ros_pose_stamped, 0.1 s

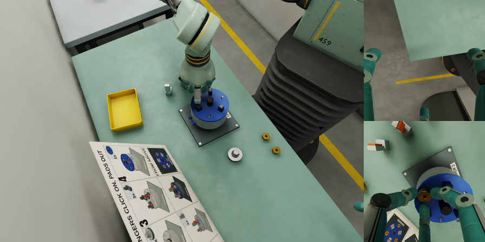R 457 -236 137, 0 0 -100, -20 98 0, 25, tips 0 -21 147, 17 10 147, -18 10 147. L 487 304 217, 0 0 -100, 0 -100 0, 142, tips 0 82 147, 71 -41 147, -71 -41 147. Base. Camera 731 3 689, -28 -34 -90, -68 73 -6
right_pose: {position: {x: 0.4574, y: -0.2356, z: 0.1370}, orientation: {x: -0.102, y: 0.995, z: 0.001, w: 0.001}}
right_gripper: {position: 0.0247}
right_thumb: {thumb_x: 0.0000, thumb_y: -0.0206, thumb_z: 0.1469}
right_index: {index_x: 0.0174, index_y: 0.0099, index_z: 0.1468}
right_middle: {middle_x: -0.0175, middle_y: 0.0105, middle_z: 0.1469}
left_pose: {position: {x: 0.4866, y: 0.3036, z: 0.2174}, orientation: {x: -1.000, y: -0.001, z: 0.001, w: 0.000}}
left_gripper: {position: 0.1421}
left_thumb: {thumb_x: 0.0000, thumb_y: 0.0820, thumb_z: 0.1466}
left_index: {index_x: 0.0711, index_y: -0.0410, index_z: 0.1465}
left_middle: {middle_x: -0.0711, middle_y: -0.0410, middle_z: 0.1465}
base: {forward: 0.0000, left: 0.0000, turn_left: 0.000}

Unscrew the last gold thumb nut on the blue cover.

right_pose: {position: {x: 0.4577, y: -0.2349, z: 0.1369}, orientation: {x: 0.221, y: 0.975, z: 0.000, w: 0.001}}
right_gripper: {position: 0.0156}
right_thumb: {thumb_x: 0.0000, thumb_y: -0.0151, thumb_z: 0.1469}
right_index: {index_x: 0.0129, index_y: 0.0074, index_z: 0.1469}
right_middle: {middle_x: -0.0130, middle_y: 0.0075, middle_z: 0.1470}
base: {forward: 0.0001, left: 0.0000, turn_left: 0.000}
